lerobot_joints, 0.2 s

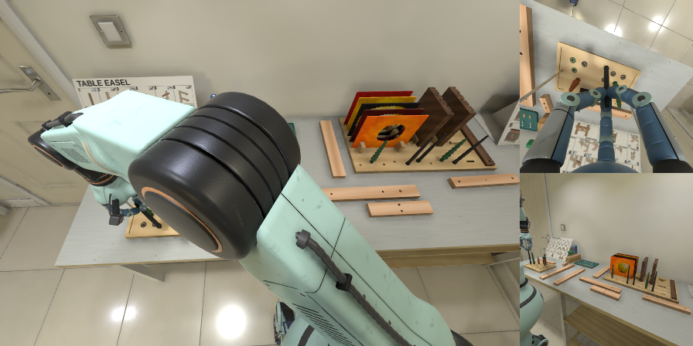R joints -63 42 74 -5 63 -20, 268 539 208, -2 -1 -100, 9 100 -1, 1, tips 0 -8 146, 8 4 146, -7 4 146. Torso joints 302. Base. Camera 40 214 742, 55 2 -84, 5 -100 0
{"j1.pos": -63.0, "j2.pos": 41.9, "j3.pos": 73.7, "j4.pos": -5.2, "j5.pos": 62.6, "j6.pos": -19.7, "grip.pos": 1, "thumb_x.pos": 0.0, "thumb_y.pos": -8.3, "thumb_z.pos": 145.9, "index_x.pos": 8.4, "index_y.pos": 4.1, "index_z.pos": 145.7, "middle_x.pos": -7.2, "middle_y.pos": 3.8, "middle_z.pos": 145.9, "t1.pos": 302.5, "forward.pos": 0.0, "left.pos": 0.0, "turn_left.pos": 0.0}

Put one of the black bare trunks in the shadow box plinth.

{"j1.pos": -60.7, "j2.pos": 46.1, "j3.pos": 66.9, "j4.pos": -4.9, "j5.pos": 64.5, "j6.pos": -22.3, "grip.pos": 3, "thumb_x.pos": 0.0, "thumb_y.pos": 6.0, "thumb_z.pos": 137.5, "index_x.pos": -10.3, "index_y.pos": -6.3, "index_z.pos": 132.5, "middle_x.pos": 10.9, "middle_y.pos": -6.9, "middle_z.pos": 132.9, "t1.pos": 302.5, "forward.pos": 0.0, "left.pos": -0.2, "turn_left.pos": 0.0}
